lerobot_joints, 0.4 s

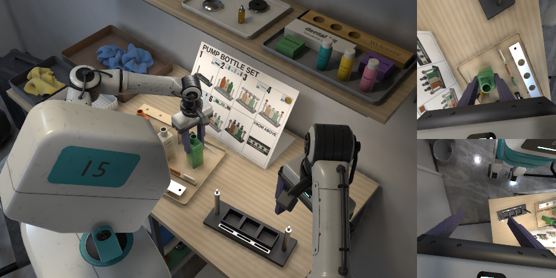R joints 141 34 -100 80 130 -115 52, 396 -194 470, 0 0 -100, 0 100 0, 128. L joints 110 58 -123 87 -79 75 -61, 494 396 99, 0 0 -100, -100 -8 0, 45. Torso joints 377. Base. Camera 16 -464 1226, 35 57 -74, 84 -54 -1
{"right_j1.pos": 141.3, "right_j2.pos": 33.6, "right_j3.pos": -99.7, "right_j4.pos": 80.3, "right_j5.pos": 130.5, "right_j6.pos": -115.1, "right_j7.pos": 52.5, "right_grip.pos": 100, "left_j1.pos": 109.8, "left_j2.pos": 58.5, "left_j3.pos": -122.8, "left_j4.pos": 87.2, "left_j5.pos": -78.9, "left_j6.pos": 75.0, "left_j7.pos": -61.2, "left_grip.pos": 35, "t1.pos": 376.7, "forward.pos": 0.0, "left.pos": 0.0, "turn_left.pos": 0.0}

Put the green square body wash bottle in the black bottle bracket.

{"right_j1.pos": 141.3, "right_j2.pos": 33.7, "right_j3.pos": -99.7, "right_j4.pos": 80.4, "right_j5.pos": 130.5, "right_j6.pos": -115.1, "right_j7.pos": 52.4, "right_grip.pos": 100, "left_j1.pos": 110.9, "left_j2.pos": 57.2, "left_j3.pos": -122.1, "left_j4.pos": 88.5, "left_j5.pos": -78.5, "left_j6.pos": 76.1, "left_j7.pos": -57.8, "left_grip.pos": 28, "t1.pos": 376.7, "forward.pos": -0.3, "left.pos": 0.0, "turn_left.pos": 0.0}
